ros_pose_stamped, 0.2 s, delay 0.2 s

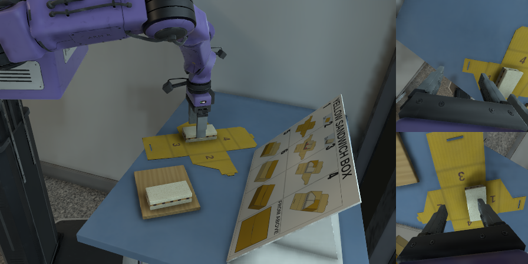R 453 23 68, 2 0 -100, -20 98 0, 72. L 471 228 83, 0 1 -100, 19 -98 -1, 83. Base. Camera 349 -844 592, 10 84 -53, 99 -9 5
right_pose: {position: {x: 0.4526, y: 0.0227, z: 0.0676}, orientation: {x: -0.100, y: 0.995, z: 0.001, w: 0.009}}
right_gripper: {position: 0.0716}
left_pose: {position: {x: 0.4709, y: 0.2278, z: 0.0833}, orientation: {x: -0.995, y: -0.095, z: -0.002, w: 0.003}}
left_gripper: {position: 0.0827}
base: {forward: 0.0000, left: 0.0000, turn_left: 0.000}

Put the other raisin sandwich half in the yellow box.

right_pose: {position: {x: 0.4170, y: -0.0846, z: 0.0777}, orientation: {x: -0.111, y: 0.994, z: 0.001, w: 0.006}}
left_pose: {position: {x: 0.4709, y: 0.2274, z: 0.0833}, orientation: {x: -0.995, y: -0.095, z: -0.002, w: 0.004}}
base: {forward: 0.0000, left: 0.0000, turn_left: -0.001}
